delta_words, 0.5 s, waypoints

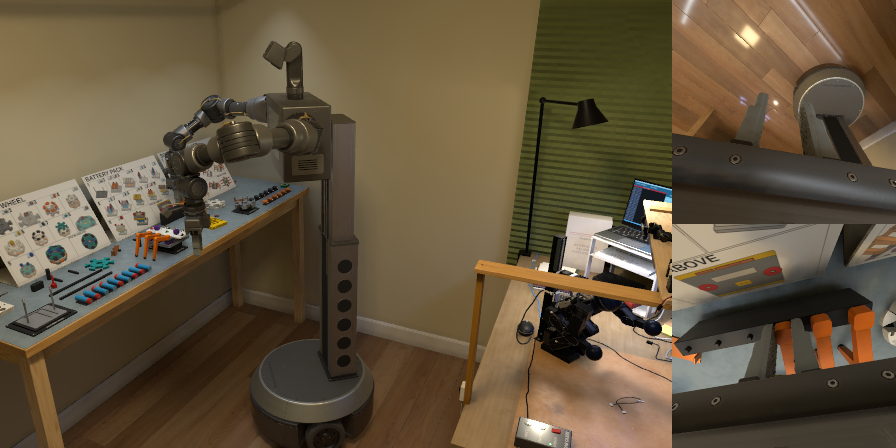R -726 825 2407, -1 100 0, 42 1 91, 17. L -434 700 1578, 0 100 0, -9 0 100, 34. Base. Camera 900, 0 36 93, 100 0 0

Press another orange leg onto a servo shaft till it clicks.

R right 2 up 89 near 15 ccw 2 close 17 L tipaway 0 B500500500
